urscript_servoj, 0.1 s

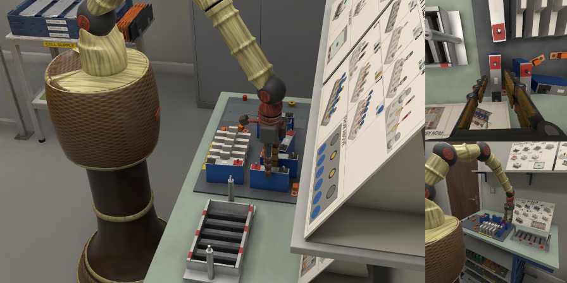R joints 25 39 30 72 0 38 -21, 631 -277 95, 0 0 -100, 8 100 0, 41. Torso joints 407. Base. Camera 707 -1544 1136, -16 79 -59, 99 16 -4
servoj([0.4337, 0.6824, 0.5233, 1.2606, 0.0015, 0.6707, -0.3595])
rq_move(175)
set_torso([0.407])
set_base([0.000, 0.000, 0.0000])

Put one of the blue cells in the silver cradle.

servoj([0.4336, 0.6847, 0.5217, 1.2585, 0.0020, 0.6740, -0.3598])
rq_move(225)
